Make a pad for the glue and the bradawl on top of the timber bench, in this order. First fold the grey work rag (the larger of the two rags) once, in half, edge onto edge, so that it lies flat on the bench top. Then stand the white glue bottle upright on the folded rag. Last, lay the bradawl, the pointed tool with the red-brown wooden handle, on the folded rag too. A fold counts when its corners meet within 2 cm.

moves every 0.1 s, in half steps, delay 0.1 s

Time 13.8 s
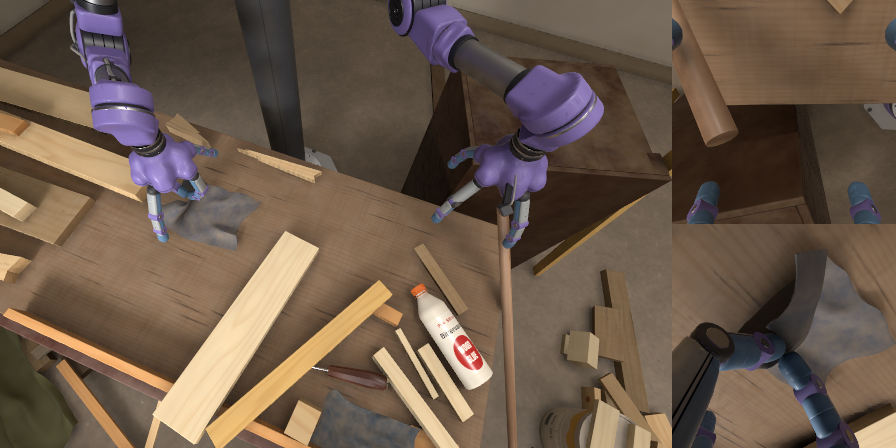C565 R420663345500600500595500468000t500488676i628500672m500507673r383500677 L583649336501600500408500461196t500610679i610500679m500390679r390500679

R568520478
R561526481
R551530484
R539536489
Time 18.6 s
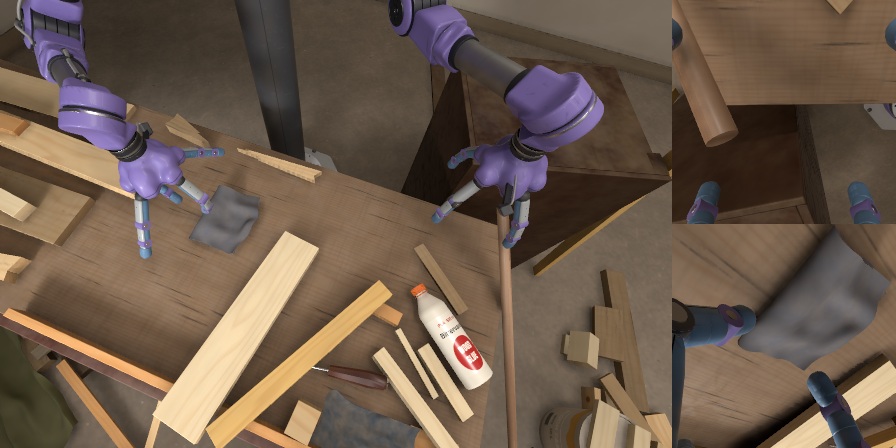C565 R416663341520598493585479451070t500455679i646500658m500545679r354500658 L583649336500600500408500461196t500610679i610500679m500390679r390500679

R504518506517570507500
R505516508515570507500
R507516509513570509500
R507514507511570509500
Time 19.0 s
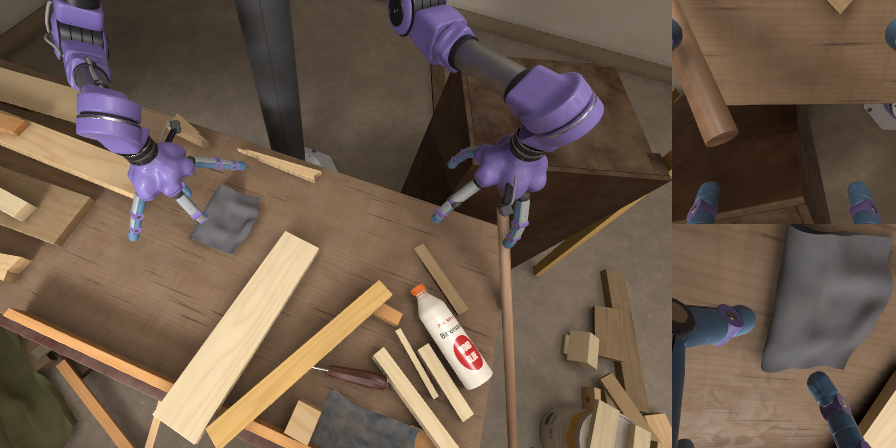C565 R417666342513599496549490414070t500455679i646500658m500545679r354500658 L583649336500600500408500461196t500610679i610500679m500390679r390500679

R509512507511570509500
R509510507509570509500
R511510507507570509500
R511514507505566510500
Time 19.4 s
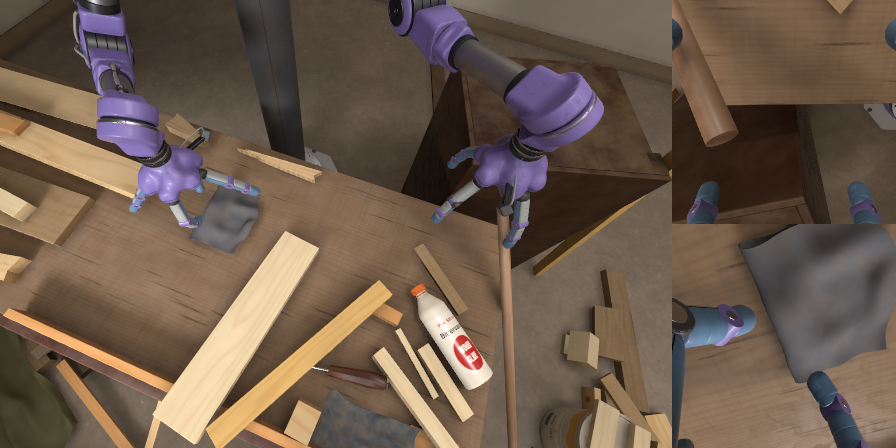C565 R418669344505600498500498400070t500455679i646500658m500545679r354500658 L583649336500600500408500461196t500610679i610500679m500390679r390500679

R510526505505550508500
R506538503502530506500
R502540502500514502500
R500536502
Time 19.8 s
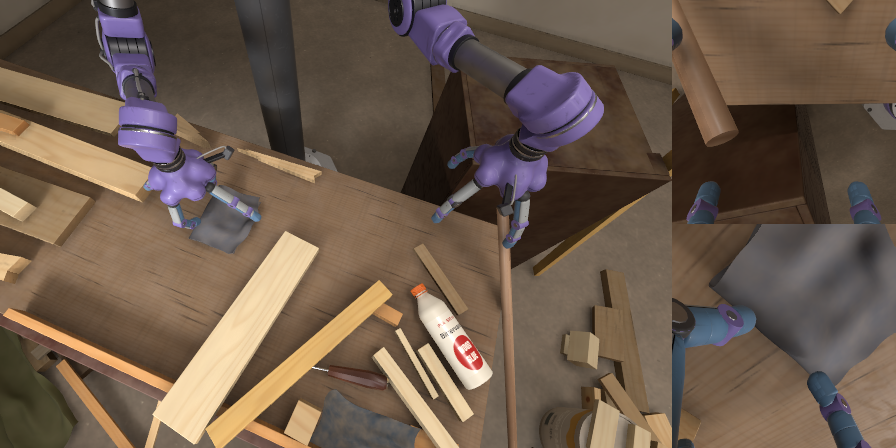C565 R420675345500600500468500405070t500455679i646500658m500545679r354500658 L583649336500600500408500461196t500610679i610500679m500390679r390500679

R500534502
R500530500
R500518500
hold
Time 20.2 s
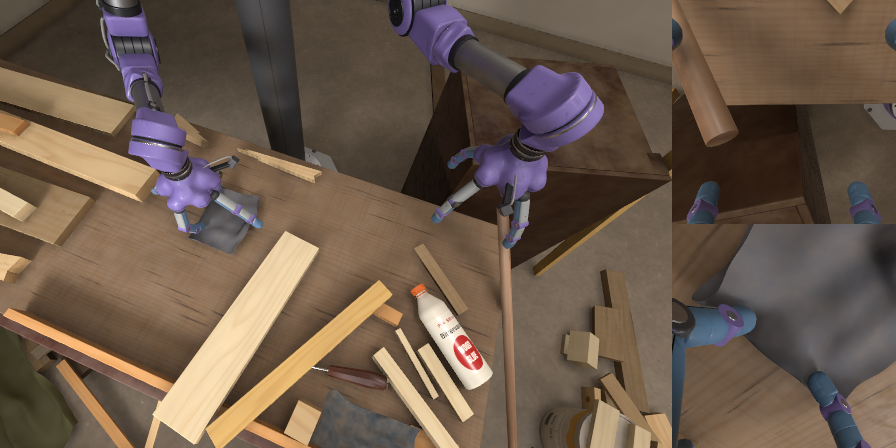C565 R420681345500600500467500405068t500456679i646500658m500544678r354500658 L583649336500600500408500461196t500610679i610500679m500390679r390500679

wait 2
Rm499502501
Rt500498500
hold
Rt500498501m499502502
hold
Rt500499500m500499500
R498508502t500504499i496500503m500494498r504500503
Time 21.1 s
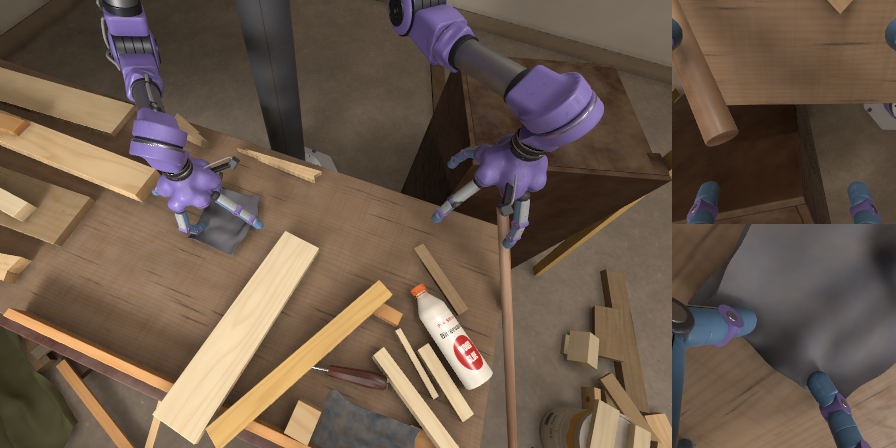C565 R420681345500600499467500405069t500456679i646500658m500544679r354500658 L583649336500600500408500461196t500610679i610500679m500390679r390500679

Rt500503500i493500506m500495499r507500506
Rt500501500i492500506m500498500r508500506
Ri493500506r507500506
R500502500t500499501i496500503r504500503
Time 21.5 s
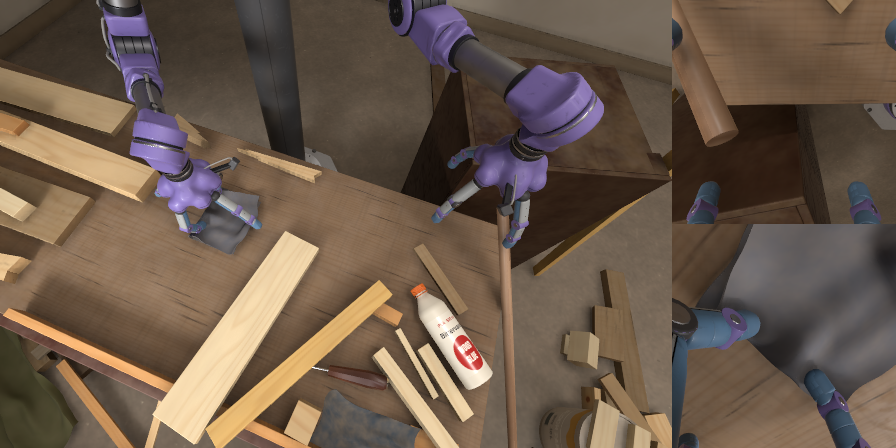C565 R420682345500600500467500405061t500459678i638500664m500540678r362500664 L583649336500600500408500461196t500610679i610500679m500390679r390500679

R500484500t500499501i499500500r501500500
R500460500i502500498m500501501r498500498
R498448498500492500500i504500497r496500497
R496452496500482498500t500497501i509500493m500504501r491500493
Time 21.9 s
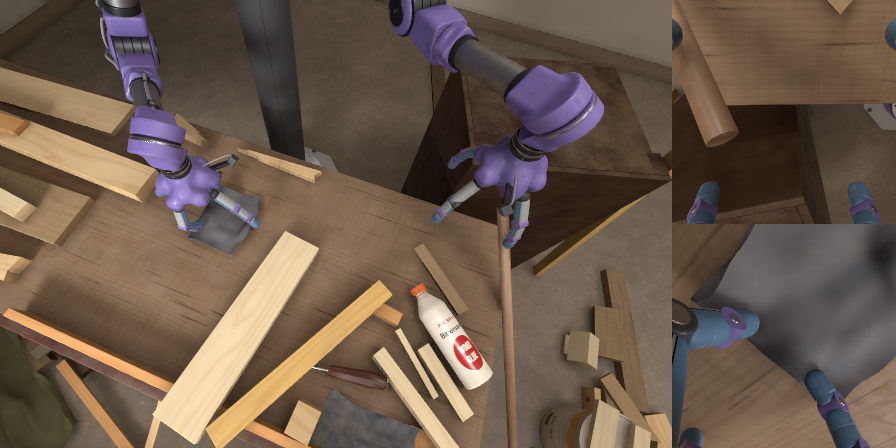C565 R420676345500600500468500405063t500458678i637500664m500541678r363500664 L583649336500600500408500461196t500610679i610500679m500390679r390500679

R494466495498466496500i508500494r492500494
R492480495498454494500
R492488495497448492500t500499500
R491490493495446492500
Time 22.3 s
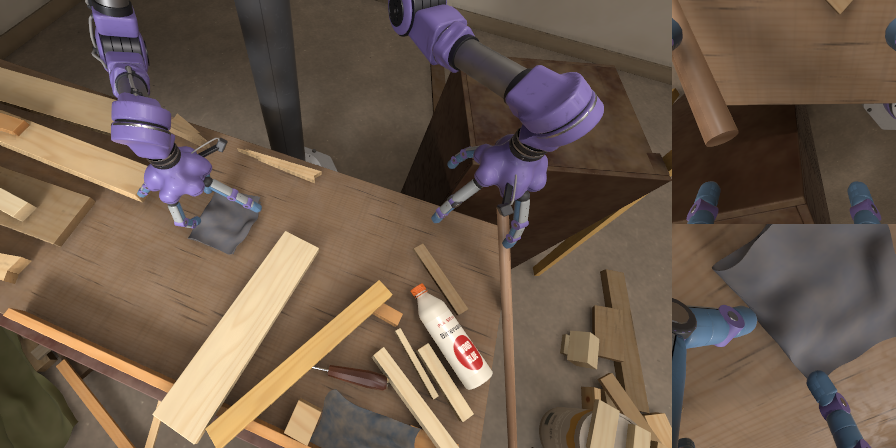C565 R419670344504600498495499400069t500456679i646500658m500544679r354500658 L583649336500600500408500461196t500610679i610500679m500390679r390500679

R491490493493446493500
R493490493493448493500
R493490493491448493500
R494490495492446495500
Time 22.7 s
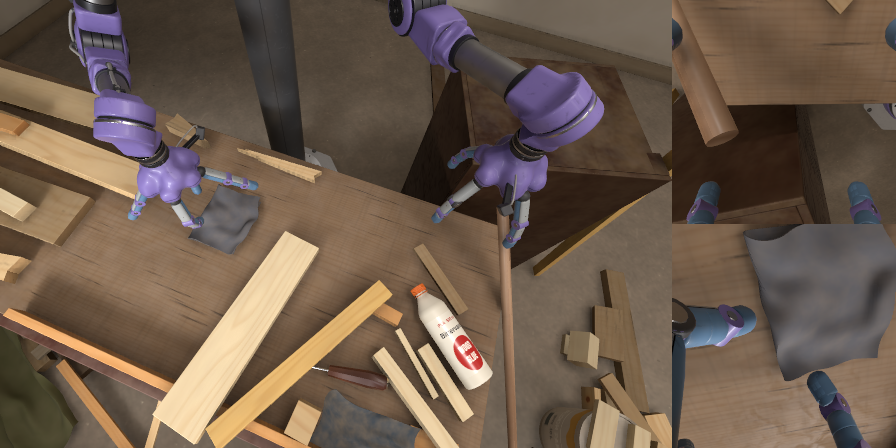C565 R417668342510599496534493406069t500455679i646500658m500544679r354500658 L583649336500600500408500461196t500610679i610500679m500390679r390500679

R496488494492446495500
R497486492490448495500
R498486494490448495500
R496486494488448495500
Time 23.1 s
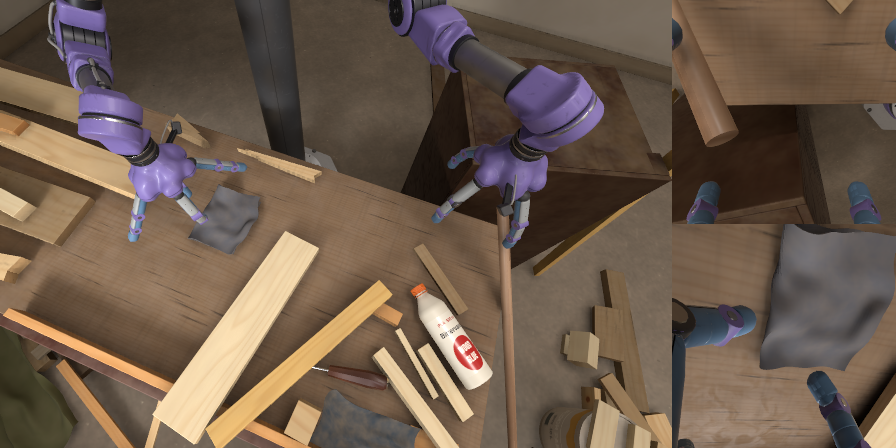C565 R417665341515599494567485427069t500455679i646500658m500544679r354500658 L583649336500600500408500461196t500610679i610500679m500390679r390500679

R498486494488448495500
R498484496488450495500
R500486496490458495500
R500490496492468497500
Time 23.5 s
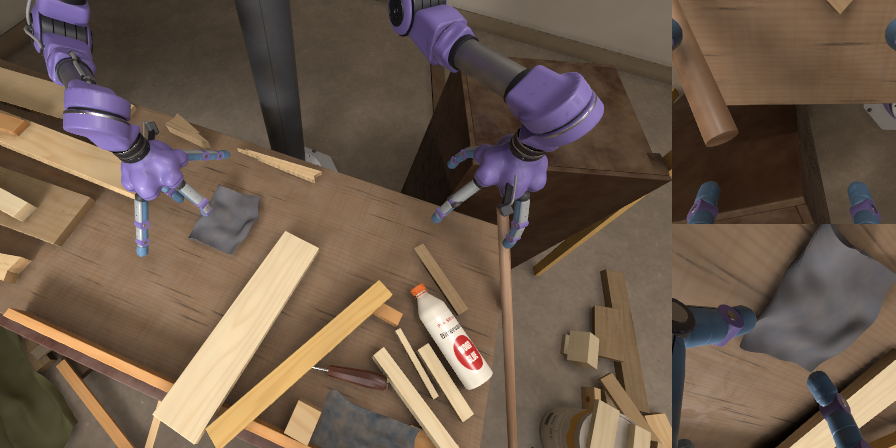C565 R416662340521597493588478459069t500455679i646500658m500544679r354500658 L583649336500600500408500461196t500610679i610500679m500390679r390500679

R500494498496482498500
hold
hold
hold
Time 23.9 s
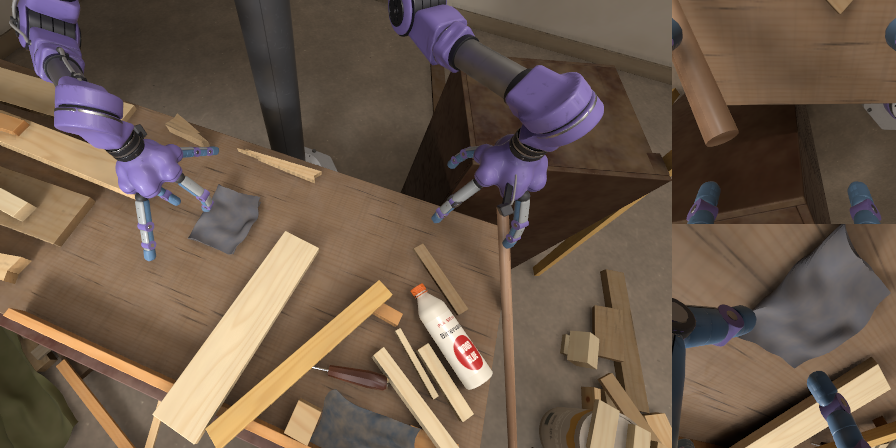C565 R416661340523597493592476470069t500455679i646500658m500544679r354500658 L583649336500600500408500461196t500610679i610500679m500390679r390500679

Rt500493502i497500503m500507502r503500503
Rt500474505i486500510m500526505r514500510
Rt500453504i475500517m500545504r525500517
Rt500448498i470500517m500552498r530500517
Rt500466495i478500511m500540494r522500511
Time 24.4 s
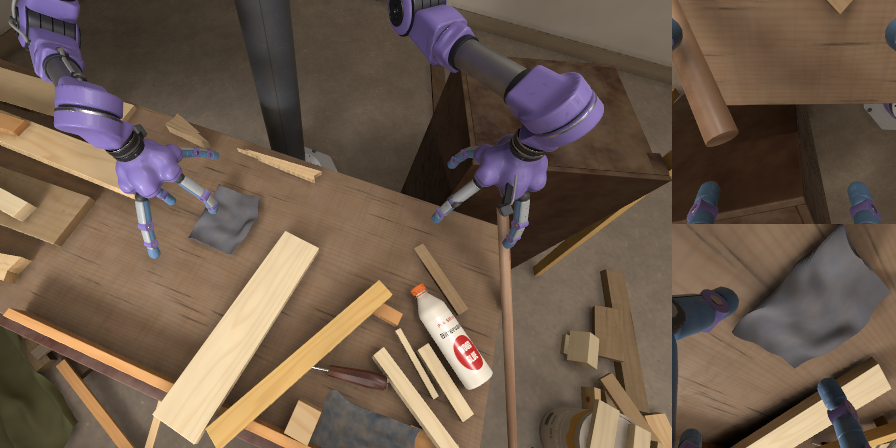C565 R416661340523597492592476469161t500408684i622500674m500588684r378500674 L583649336500600500408500461196t500610679i610500679m500390679r390500679

Rt500482495
Rt500492497
hold
Rt500499500i499500500r501500500
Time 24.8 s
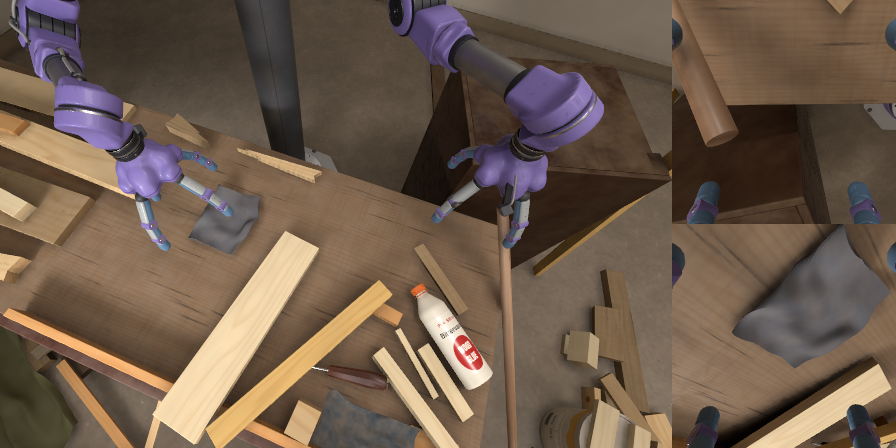C565 R416661340523597492592476469195t500390679i611500679m500609679r389500679 L583649336500600500408500461196t500610679i610500679m500390679r390500679

R502500500t500505500i496500500m500496500r504500500 Lt500496500i496500500m500504500r504500500
R517494487498508494500t500514500i488500500m500488500r512500500 L495502492496510500500t500488500i488500500m500512500r512500500
R537484467495518488500t500512500i488500500m500488500r512500500 L487504483492522501500t500488500i488500500m500512500r512500500
R552476452493526483500t500509500i489500500m500489500r511500500 L480506474488532501500t500491500i489500500m500511500r511500500
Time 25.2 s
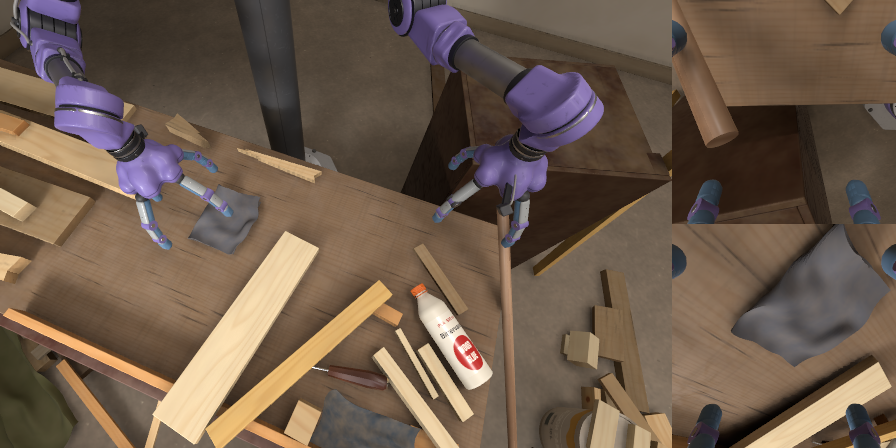C565 R419660338525596490590473466181t500399679i601500679m500600679r399500679 L583649335500600498406500465182t500601679i601500679m500399679r399500679

R559474443492530481500t500506500i489500500m500489500r511500500 L477508468486540499500t500495500i489500500m500511500r511500500
R561472437494532480500t500505500i489500500m500488500r511500500 L477506466484544497500t500495500i489500500m500511500r511500500
R561472435494532478500t500506500i489500500m500488500r511500500 L475506466482544498500t500494500i489500500m500511500r511500500
R561474433494532478500t500507500i489500500m500488500r511500500 L477504466482544496500t500493500i489500500m500511500r511500500
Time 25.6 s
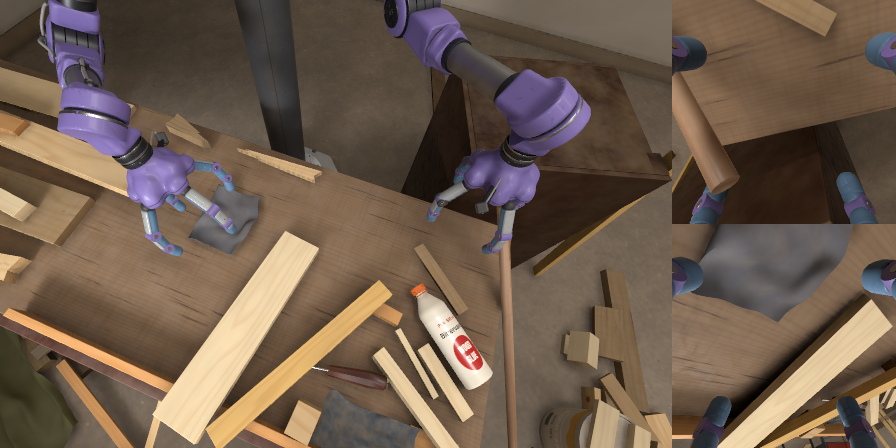C565 R432654325535592480576460449159t500408679i587500679m500586679r413500679 L578650328499599488400498495160t500592679i587500679m500413679r413500679

R558476431496532478500t500508500i489500500m500488500r511500500 L475504466481544494500t500492500i489500500m500511500r511500500
R558478429498532480500t500508500i489500500m500488500r511500500 L477500464479544492500t500492500i489500500m501499500r511500500
R556480429500530480500t500509500i489500500m500488500r511500500 L479500464479544492500t500491500i488500500m501496500r512500500
R556482427500530480500t500509500i488500500m500488500r511500500 L481500465481544490500t500491500i488500500r512500500
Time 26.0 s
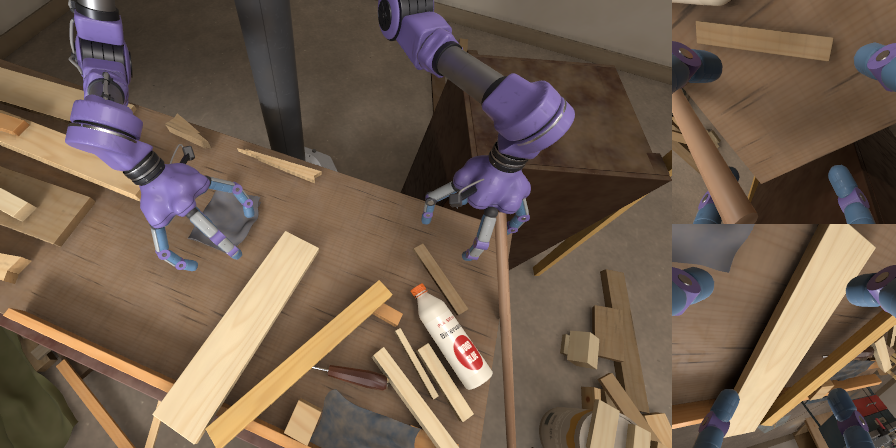C565 R444649310543585471556449434134t500418679i574500679m500571679r426500679 L573651320498597475404505527143t500582679i574500679m499419679r426500679

R556486425501532482500t500509500i490500500m500495500r510500500 L479502466481542488500t500491500i488500500r512500500
R558490427502532482500t500509500i495500500m500496500r505500500 L479502466481542486500t500491500i488500500r512500500
R560494427505530484500t500511500i497500500r504500500 L481504467481540484500t500489500i488500500r512500500
R560500427507530485500t500501499i496500499m500496499r504500499 L483506467480540482500t500489500i488500500r512500500
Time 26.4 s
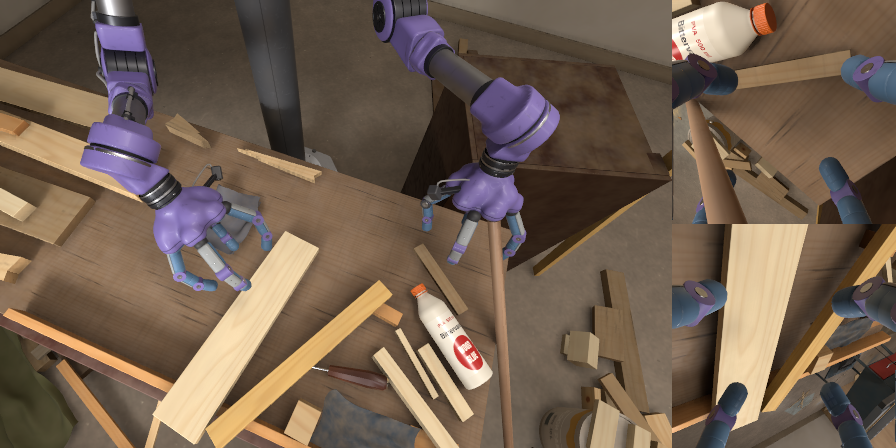C565 R457646294547580463532446423113t500430679i564500679m500563679r436500679 L569651312497593463418519554134t500570679i559500679m499416679r441500679

R562504429507530487500t500508499i484500497m500485497r516500497 L485508469480540480500t500488500i494500500r506500500
R567508432507528489500t500502500i498500500m500498500r502500500 L485510469480538480500t500488500i496500500r504500500
R569512434509526493500t500510499i491500499m500491499r509500499 L486512471482536477500t500495499i497500499m501502500r503500499
R571516438512528495500t500501500i508500501m500507501r492500501 L486514473482536475500t500493498i486500496m501516500r514500496
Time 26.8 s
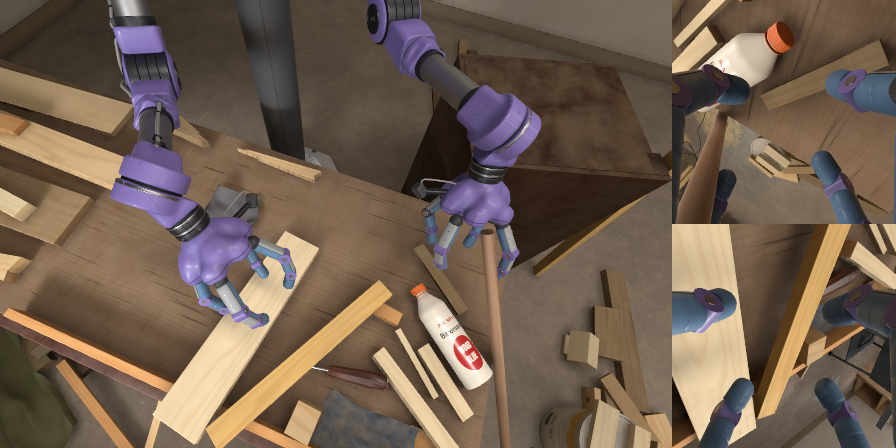C565 R472648277546579460509451414097t500438678i555500678m500555678r445500678 L565653304499587451443540572118t500554679i550500679m499417679r451500679

R571520442512528499500 L488512473482536475500t500484495i474500491m501532498r526500491
R572524446512528503500t500498501 L488510473482536473500t500476492i466500485m502543493r534500485
R570526450511526507500 L490508473481534469500t500478492i477500489m502534492r523500489
R557522463509524509500i501500500r499500500 L490508475483532469500t500511505i524500509m501493503r476500509
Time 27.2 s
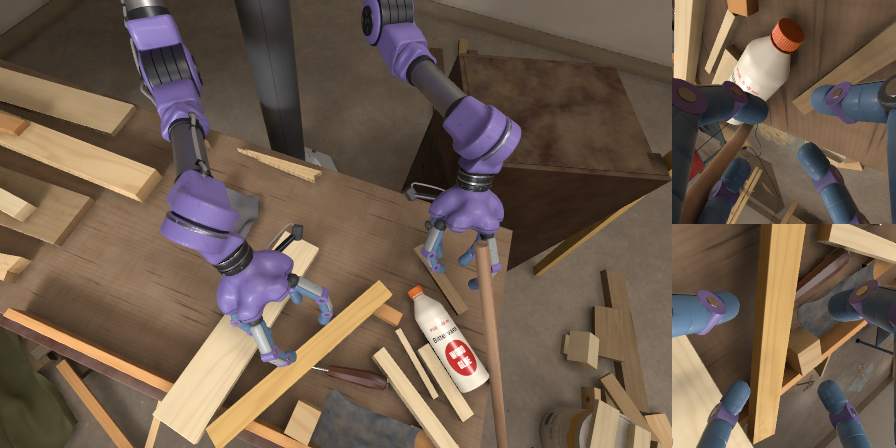C565 R485652267538583460494459409103t500438679i561500679m500561678r439500679 L563655299501581441469556577061t500534672i520500667m499454675r480500667

R538516475507520511500 L490506477483532467500i532500513m501492506r468500513
R519508486 L490504479483532465500m501491506
R506502496500504504500 L492504481483530465500
L495502484488524471500m500501500
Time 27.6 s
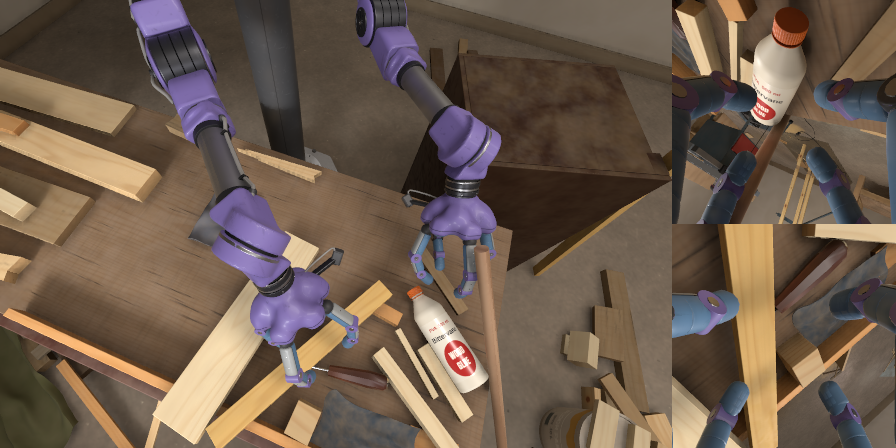C565 R492655262529587460486462408103t500439679i562500679m500561678r438500679 L561656294504573431502569573080t500548679i547500678m500449680r453500678

L495502488490516479500m500502499
R500502500 L498500494495508488500
hold
hold
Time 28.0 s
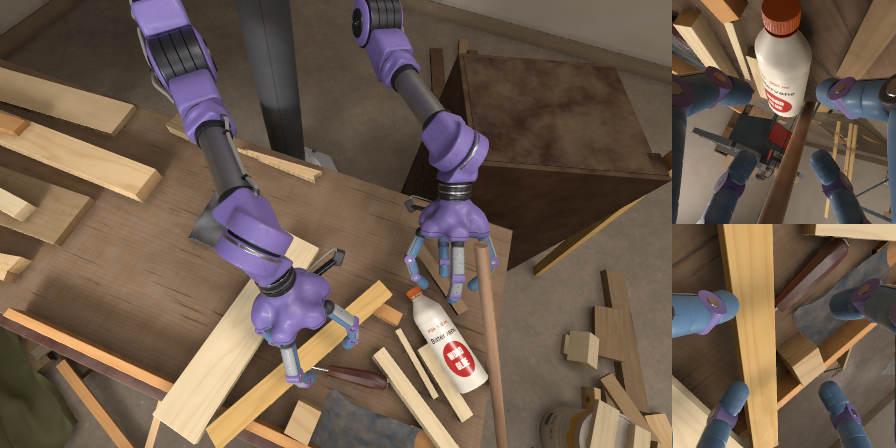C565 R492655262528587459486462409103t500439679i562500679m500561678r438500679 L561656291506568427519571568079t500549679i548500679m500450679r452500679

hold
R498524502502500502500
R499546506506502503500
R499554506506502505500
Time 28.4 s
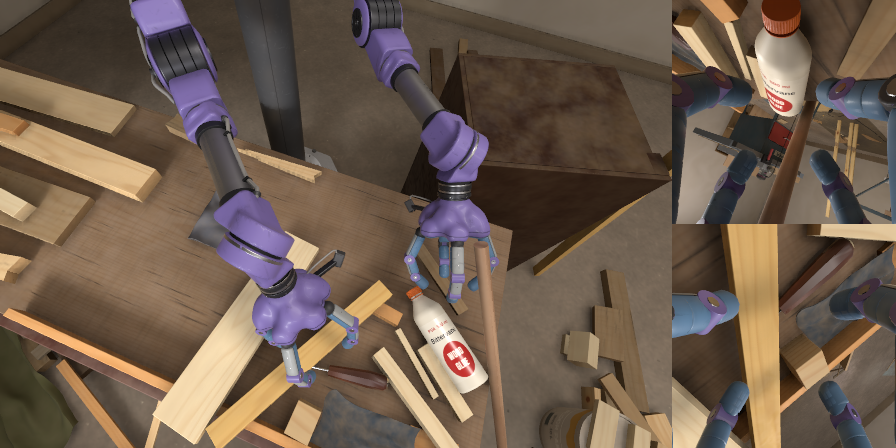C565 R492660263527588461486464408103t500439679i562500679m500561678r438500679 L561656291506568427519571568079t500549679i548500679m500451679r452500679

R500546502
R502538500502500502500
R502528498
R502522498
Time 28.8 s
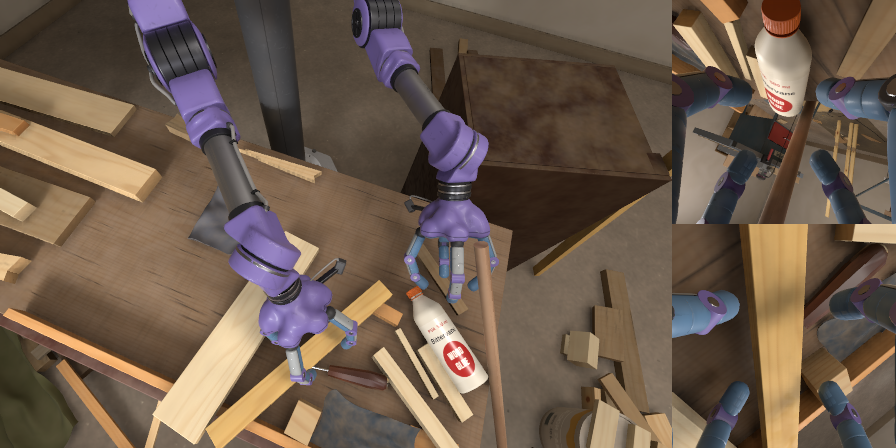C565 R492668263525589463486465407103t500439679i562500679m500561678r438500679 L561656291507568427519571568079t500549679i548500679m500451679r452500679

R502520498
R504516496
R502516496
R502516498
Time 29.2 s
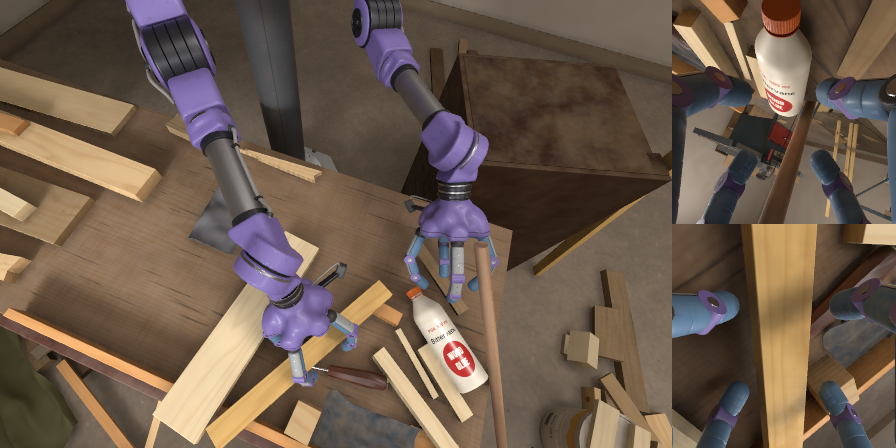C565 R493672262525589463486465407103t500439679i562500679m500561678r438500679 L561656291507568427519571568079t500549679i548500679m500451679r452500679

R502514498
R502512498
R502510498
hold
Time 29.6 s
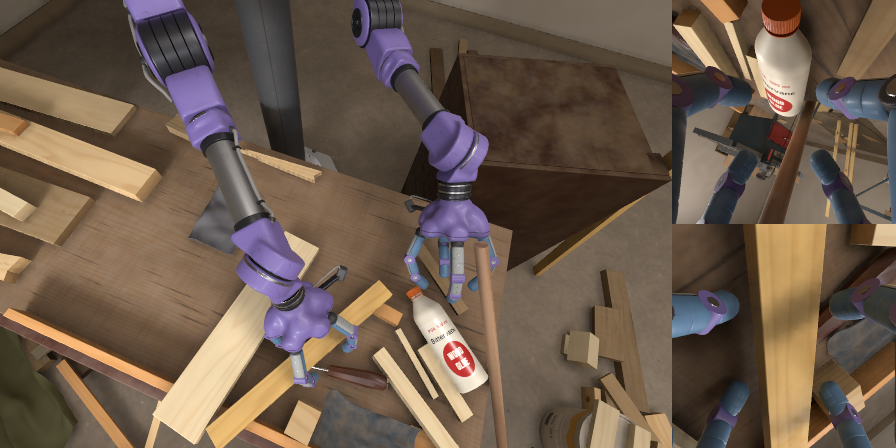C565 R493675262525589463486465407103t500439679i562500679m500561678r438500679 L561656291507568427519571568079t500549679i548500679m500451679r452500679

hold
hold
Rt500505500i495500500m500496500r505500500
hold
Rt500505500m500496500r505500500
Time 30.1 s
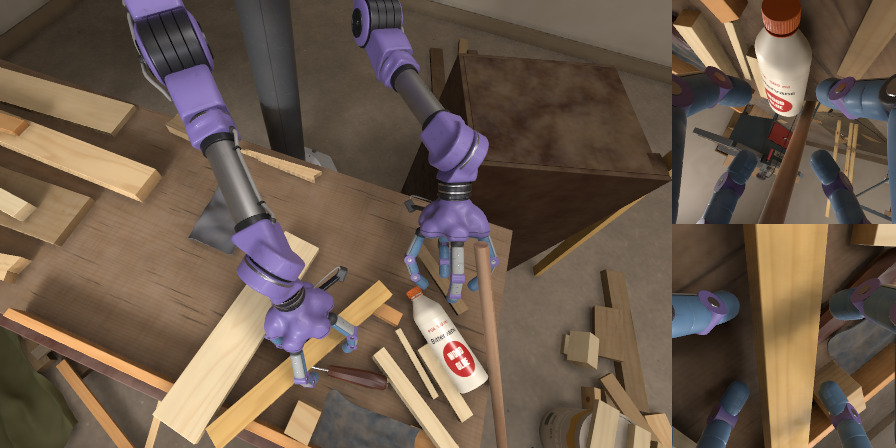C565 R493675262525589463486465407098t500441679i560500679m500559678r440500679 L561656291506568427519571568079t500549679i548500679m500451679r452500679

Rt500505500i495500500m500496500r505500500
Rt500505500i495500500m500496500r505500500
Rt500505500i495500500m500496500r505500500
Rt500505500i495500500m500496500r505500500
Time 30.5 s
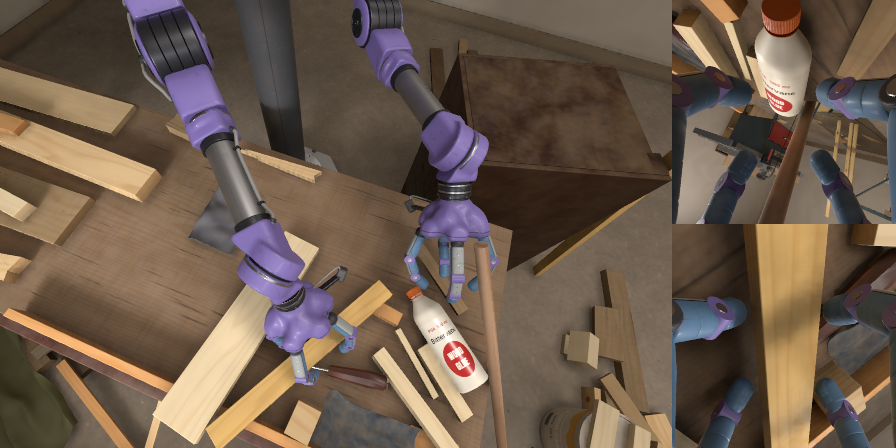C565 R493675262525589463486465407086t500448679i553500679m500554678r447500679 L561656291506568427519571568079t500549679i548500679m500451679r452500679

Rt500505500i496500500m500496500r505500500
Rt500505500i496500500m500496500r505500500
Rt500505500i496500500m500496500r505500500
Rt500502500i496500500m500496500r504500500
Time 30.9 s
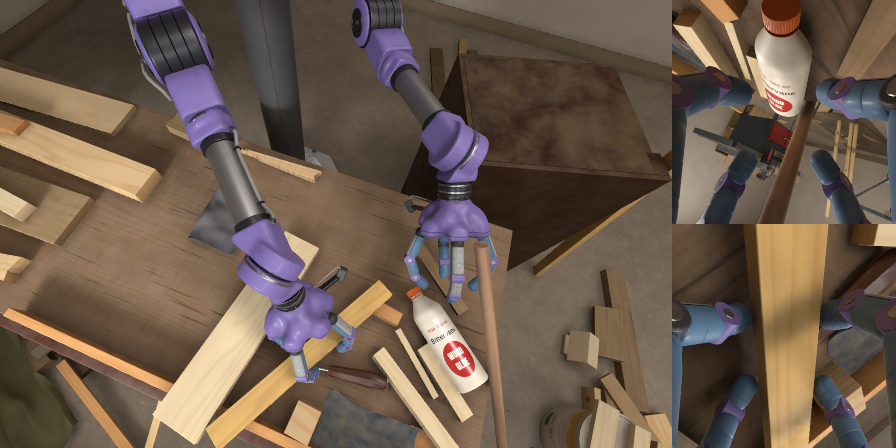C565 R493675262525589463486465407077t500454679i549500679m500550678r452500679 L561656291506568427519571568079t500549679i548500679m500451679r452500679

Rt500499499i501500500m500501500r504500500
Rt500499500i501500500r501500500
Rt500508498i490500497m499491498r509500497
Rt500516495i479500493m499480494r519500493
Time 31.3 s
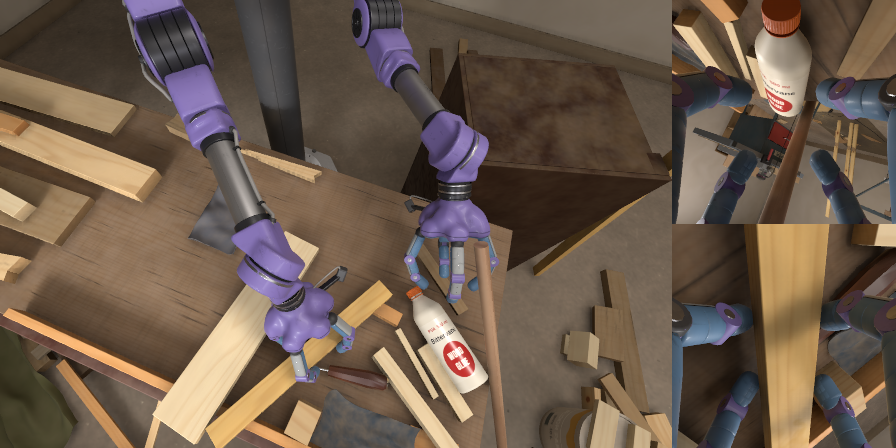C565 R493675262525589463487465407074t500455679i547501679m500549678r456499679 L561656291506568427519571568079t500549679i548500679m500451679r452500679

Rt500520492i473499489m500473490r526501489
R500498498i478497491m498478491r521503491
Rt500511497i488498497m498485495r512501496
Rt500506499i493500499m499491498r506500499
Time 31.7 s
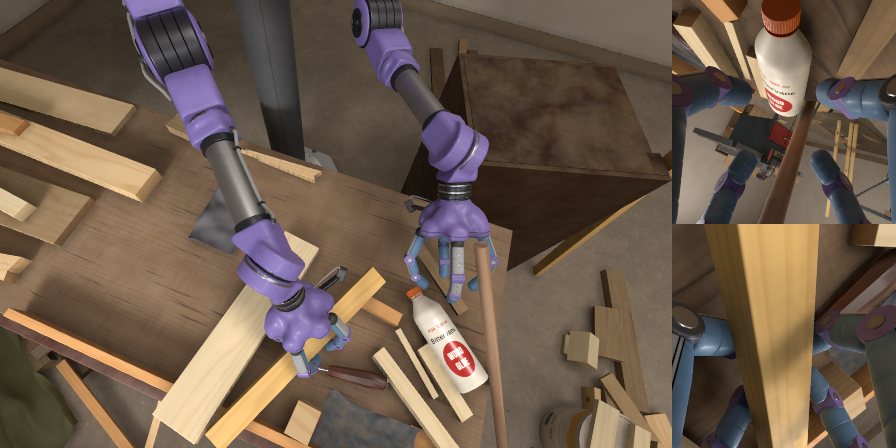C565 R493675262525589463487465407031t500474672i522499669m500525670r480500669 L561656291506568427519571568079t500549679i548500679m500451679r452500679

Rt500505500i494501500m500493499r506500500
Rt500506499i494500498m500493498r507500498
R500498500t500506500i494500499m499493498r507501498
R500492500t500505499i494500499m498493498r507501497
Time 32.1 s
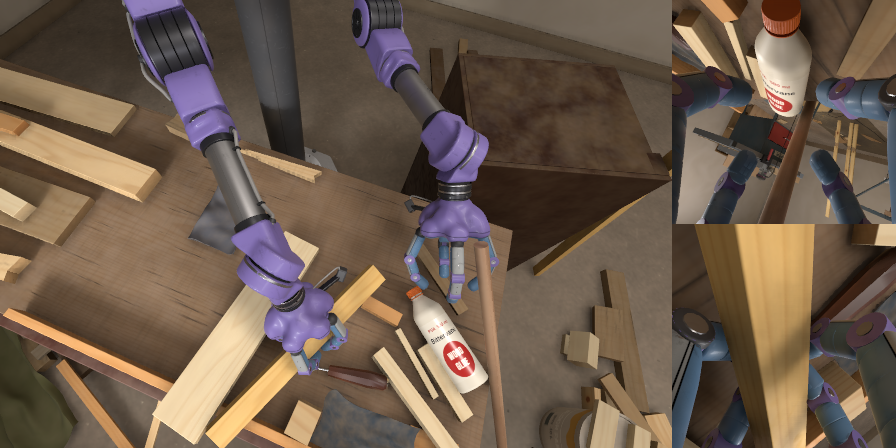C565 R493675262525589463487465407018t500481671i516500669m501519670r485499669 L561656291506568427519571568079t500549679i548500679m500451679r452500679

R498488502t500505499i495500498m498493498r507501497
R498484502t500505499i495500498m499493498r507501498
R498482502i495500499m499494498
R498474502t500503500m499494498r507501498
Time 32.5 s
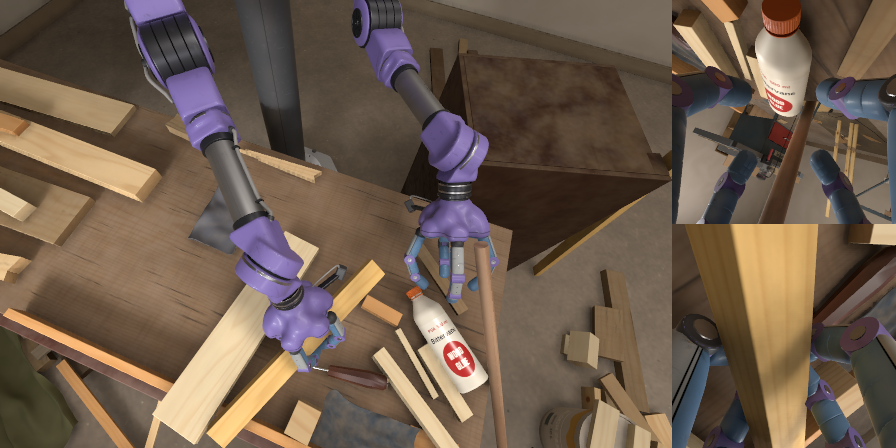C565 R493672262526589463486465407009t500486671i511500668m501514670r488499669 L561656291506568427519571568079t500549679i548500679m500451679r452500679

R496476504t500504499i495500499m499493497r507501497 L500500500
R496474504t500505499i495500498m499492497r508502497
R498478502t500505498i494500497m499492496r508502496
Rt500506498i494500497m499491496r509501496
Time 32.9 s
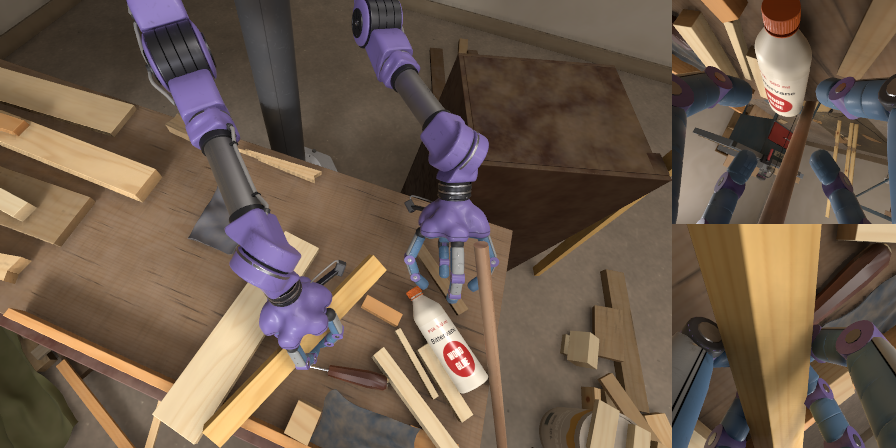C565 R492667263526589463486465407007t500487672i510500669m501514671r489499671 L561656291506568427519571568079t500549679i548500679m500451679r452500679

R500496500t500506497i493500497r510501495
R500496500m499490496
R500498500t500507496i492500496m499490495r511501494
Rm499490494
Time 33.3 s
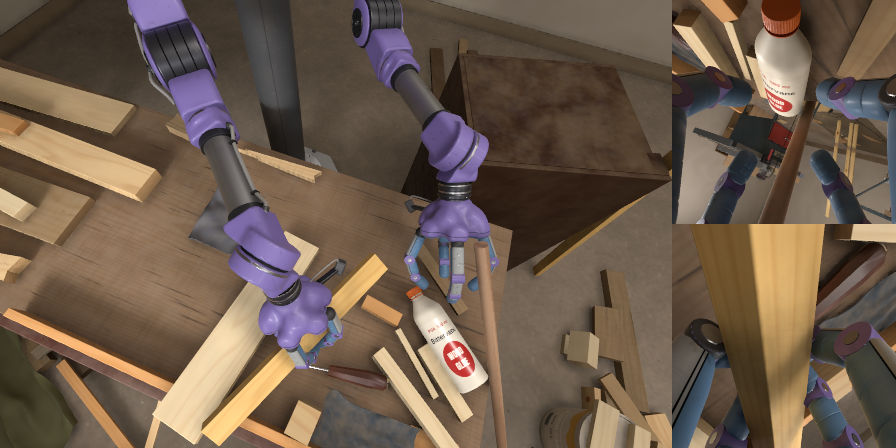C565 R492667263526589463486465407006t500488673i509500670m501513672r490499671 L561656291506568427519571568079t500549679i548500679m500451679r452500679

Rt500508496m499490494
Ri492500495r511501494
R500500500m499489494
Rt500508496i491500495r512501493
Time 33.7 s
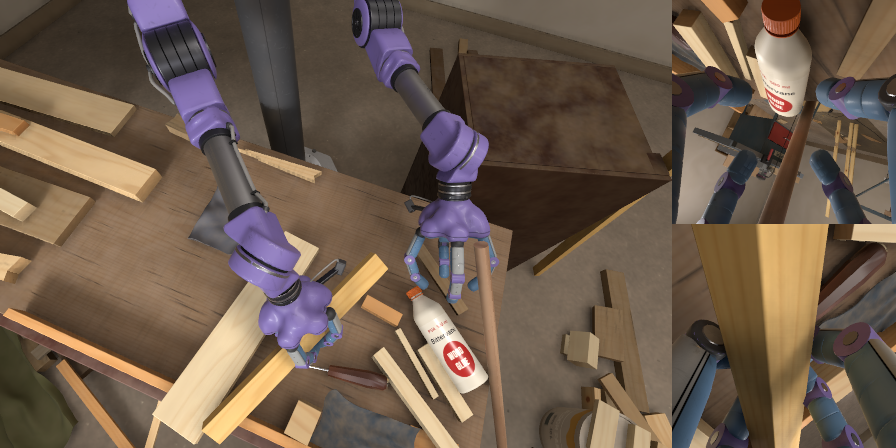C565 R492667263526589463486465407005t500488674i509500670m501513672r490499672 L561656291506568427519571568079t500549679i548500679m500451679r452500679

hold
Rt500504498i497500499m499495498r506501497
Rt500498501i505501503m499503502r498501502
Rt500494503i511501506m499509505r492501505
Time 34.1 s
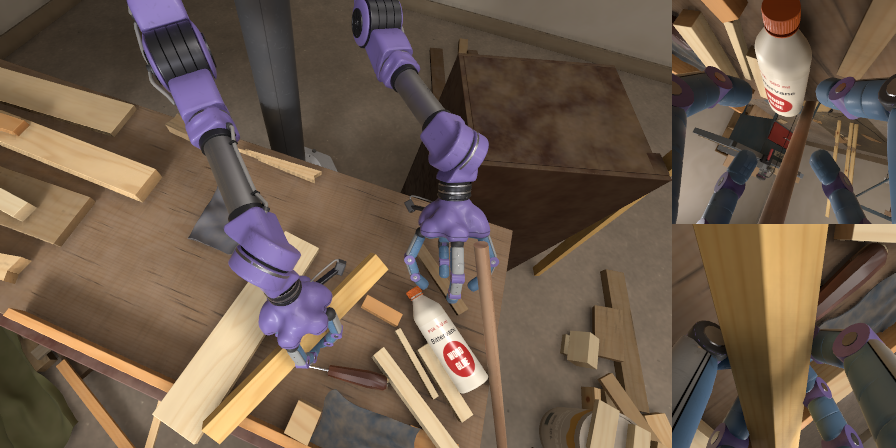C565 R492667263526589463486465407008t500487675i510500672m500514673r489499673 L561656291506568427519571568079t500549679i548500679m500451679r452500679

Rm499507504
Rt500501500i501500501m500499500r501501499
R500496500t500509496i489500494m500487493r513501492
R498486502498500502500t500507497i490499495m500489495r512501494
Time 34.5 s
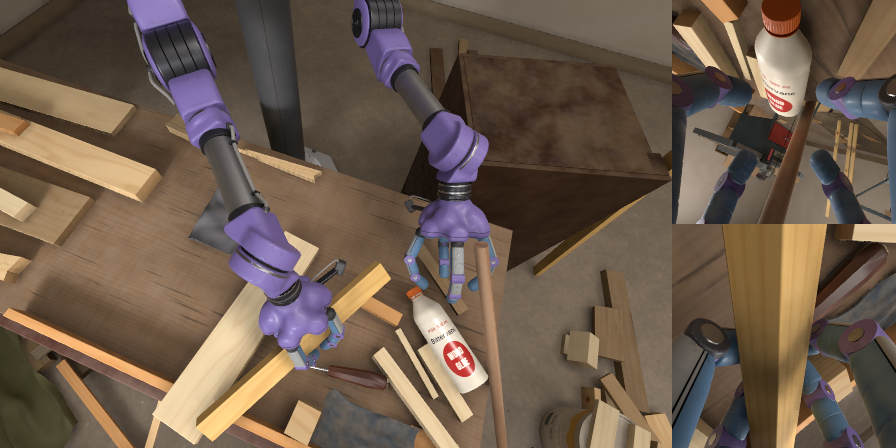C565 R492667263525589463486465407007t500488675i512501673m501515674r487499674 L561656291506568427519571568079t500549679i548500679m500451679r452500679

R499474506495500506500t500505497i492499496m499491495r510501495
R495468508493500507500t500504498i494499497m499493496r509501495
R489470507493502507500t500505497i493500496m499492495r510501494
R463478509495504506500t500507496i491500494m499490494r512501492
